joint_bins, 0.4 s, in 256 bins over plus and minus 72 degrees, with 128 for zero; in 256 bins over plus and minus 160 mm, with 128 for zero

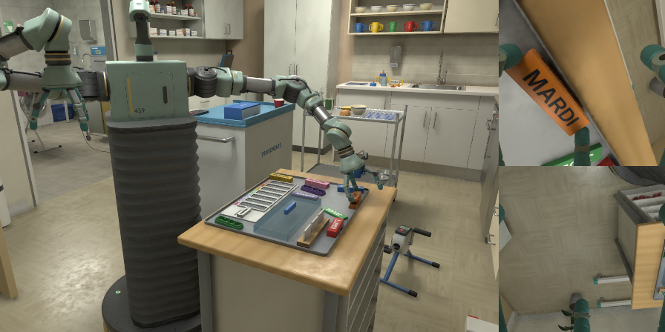R joints 104 53 -71 121 -123 143 107, 374 -253 392, 0 0 -100, 0 100 0, 142, tips 0 -82 147, 71 41 147, -71 41 147. L joints 61 83 -95 74 -113 38 37, 418 717 57, 38 27 -89, 64 62 46, 117, tips 0 66 146, 58 -33 147, -58 -33 146. Torso joints 370. Base. Camera 1453 -160 584, -88 35 -31, 37 93 0

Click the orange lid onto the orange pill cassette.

128 128 128 128 128 128 128 255 128 128 128 128 128 128 128 128 128 130 122 129 117 138 139 111 184 128 128 128 127 129 128 128 128 129 128 128 128 128
